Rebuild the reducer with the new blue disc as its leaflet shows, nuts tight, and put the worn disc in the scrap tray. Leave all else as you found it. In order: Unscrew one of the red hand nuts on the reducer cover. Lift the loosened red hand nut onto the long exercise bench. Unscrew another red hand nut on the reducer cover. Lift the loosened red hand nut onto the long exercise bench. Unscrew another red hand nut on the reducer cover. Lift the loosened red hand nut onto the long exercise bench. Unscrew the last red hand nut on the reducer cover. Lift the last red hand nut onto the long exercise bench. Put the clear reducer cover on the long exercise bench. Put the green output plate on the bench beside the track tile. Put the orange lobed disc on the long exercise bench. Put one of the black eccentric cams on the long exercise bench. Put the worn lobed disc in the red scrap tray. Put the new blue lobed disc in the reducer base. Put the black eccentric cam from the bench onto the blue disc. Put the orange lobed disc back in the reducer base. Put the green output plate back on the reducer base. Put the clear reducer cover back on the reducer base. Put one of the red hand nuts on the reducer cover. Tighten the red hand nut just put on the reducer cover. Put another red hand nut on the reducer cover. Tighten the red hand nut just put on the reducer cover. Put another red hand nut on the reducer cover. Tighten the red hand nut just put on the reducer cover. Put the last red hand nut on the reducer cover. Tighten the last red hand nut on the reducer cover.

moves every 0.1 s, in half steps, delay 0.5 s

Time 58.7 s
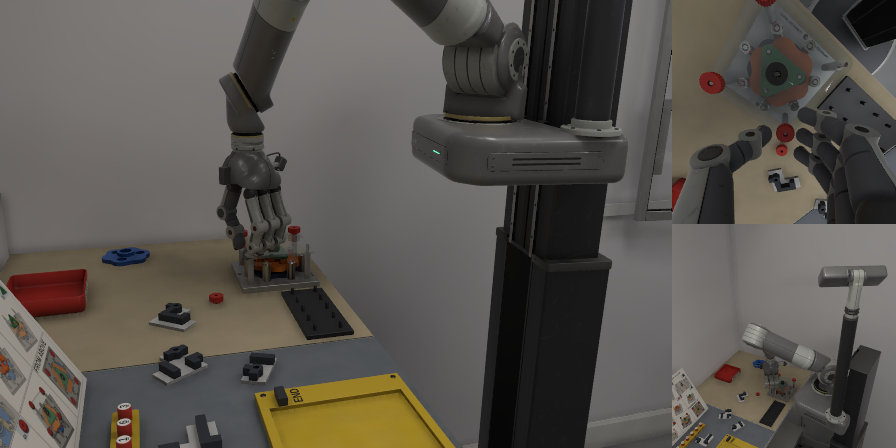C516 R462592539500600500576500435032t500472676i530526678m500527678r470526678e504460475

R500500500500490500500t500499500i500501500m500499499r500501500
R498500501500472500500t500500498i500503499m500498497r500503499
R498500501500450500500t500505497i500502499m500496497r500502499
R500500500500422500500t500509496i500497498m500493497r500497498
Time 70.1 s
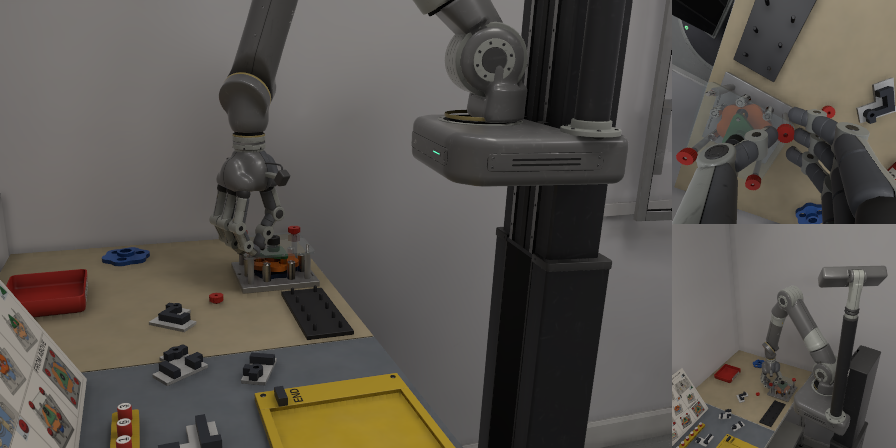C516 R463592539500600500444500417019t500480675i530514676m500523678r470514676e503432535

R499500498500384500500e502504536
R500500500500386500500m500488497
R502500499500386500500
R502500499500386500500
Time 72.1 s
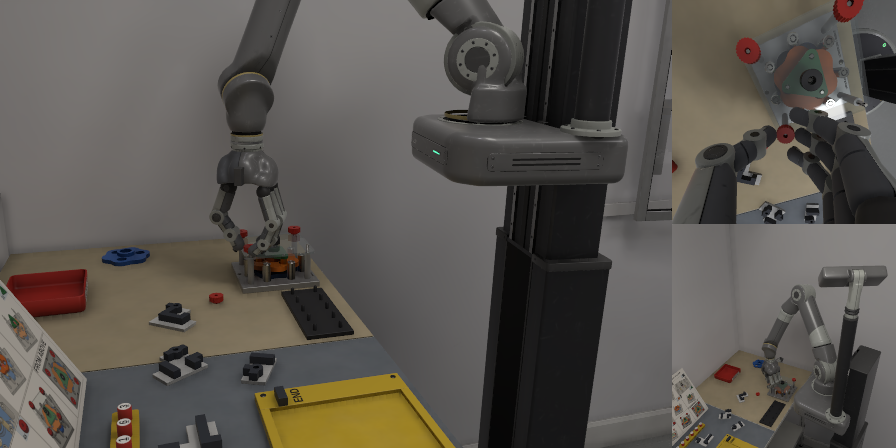C516 R462592539500600500597500476025t500477675i530516676m500525679r470517676e504435557

R503500500500608500500
R501500502500610500500e498496454
R500500500500610500500
R500498497502608499500
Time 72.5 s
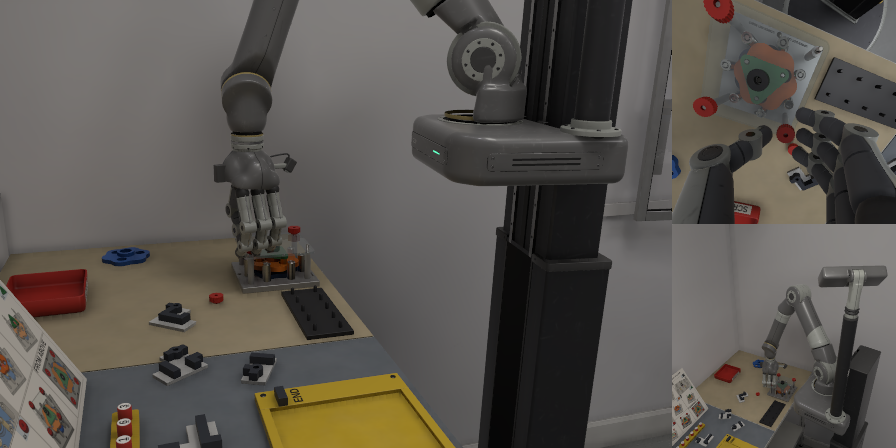C516 R462592539500600500546500411031t500472675i530524677m500527678r470524677e503433548

R503500497502608499500
R502500499500608500500
R502500499500608500500
R502500499500610500500
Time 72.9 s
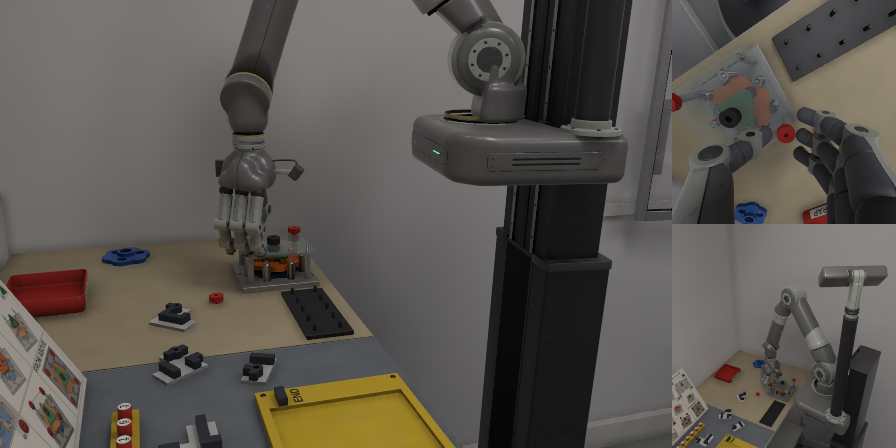C516 R462592539500600500464500407031t500472675i530525678m500527678r470525678e503432539

R500500497500610500500
R500500497500608500500
R499500498500608500500
R499500498500608500500
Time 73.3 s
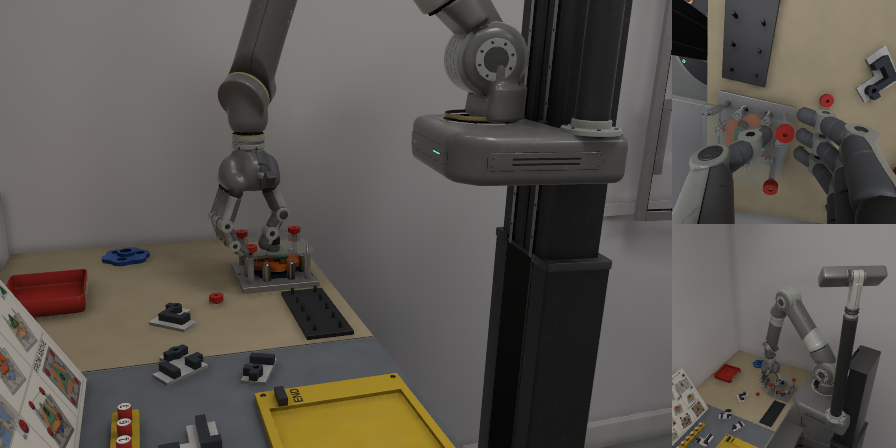C516 R463592538500600500403500475031t500472675i530525678m500527678r470525678e502433528

R499500498502608499500
R500500500502610499500e502518438
R499500498501610502500
R499500498501608502500
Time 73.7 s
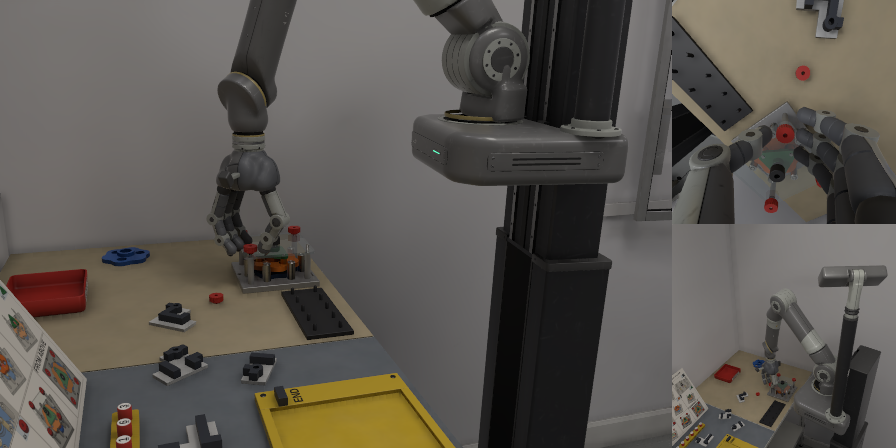C516 R463592538500600499417500556031t500472675i530525678m500527678r470525678e502434519

R498500501500608500500
R498500501500608500500
R498500501502610499500
R498500501500610500500
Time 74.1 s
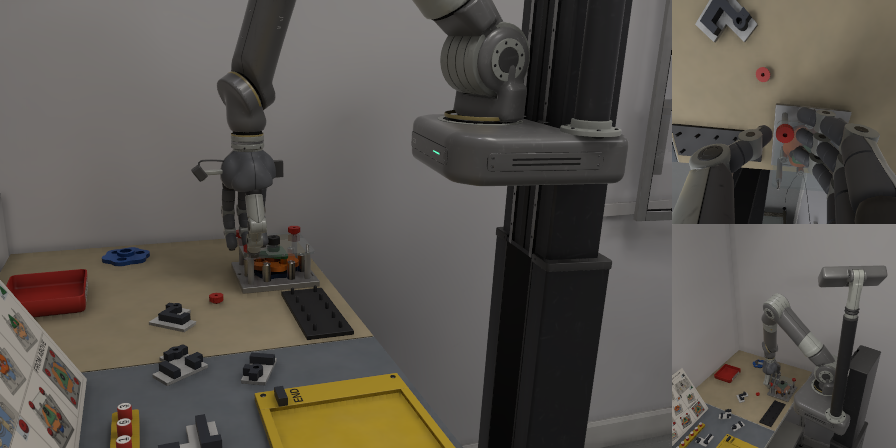C516 R462592538500600500487500599031t500472675i530525678m500527678r470525678e502438507

R498502501500610500500
R500502503500608500500
R498500501502608499500
R501500502502610499500
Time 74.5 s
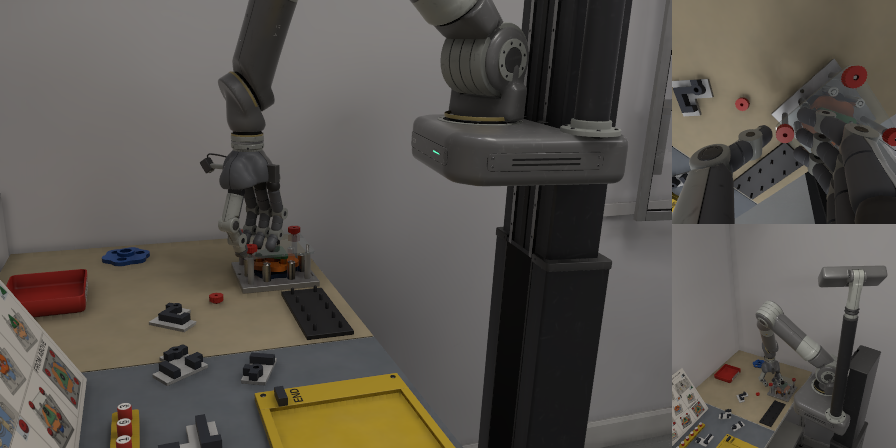C516 R462592538500600500565500576031t500472675i530525678m500527678r470525678e503444494

R501500502501606502500
R501500502500582500500
R500500503500554500500
R498502501500526500500
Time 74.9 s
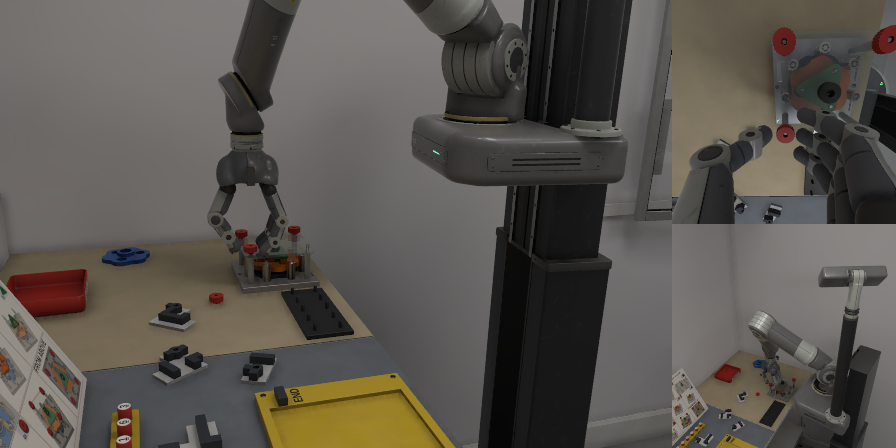C516 R462592538500600499599500512031t500472675i530525678m500527678r470525678e503450486

R500500500500508500500
hold
hold
R501500502500496500500t500503500i500497500m500496500r500497500
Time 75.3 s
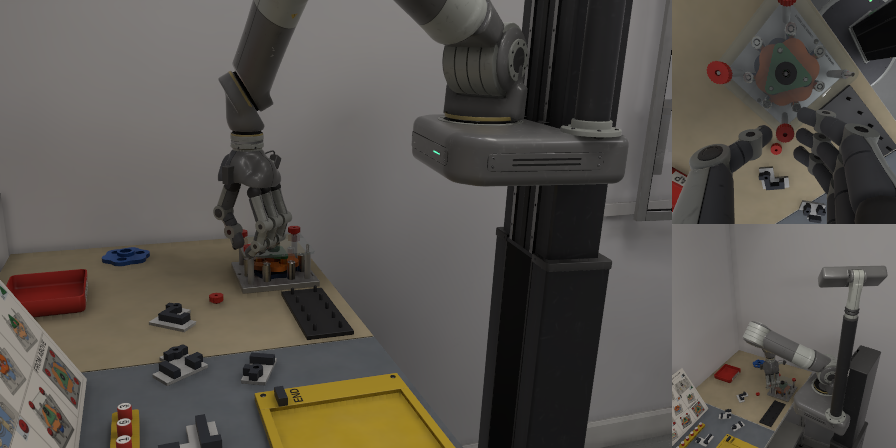C516 R462592539500600500581500442031t500472675i530525678m500527678r470525678e504459475

R500500500500494500500t500511500i500489500m500488500r500489500
R500500500500494500500i500489500r500489500
R500500500500488500500t500501500i500501500m500500499r500501500
R498500501500472500500t500499499i500504499m500499498r500504499
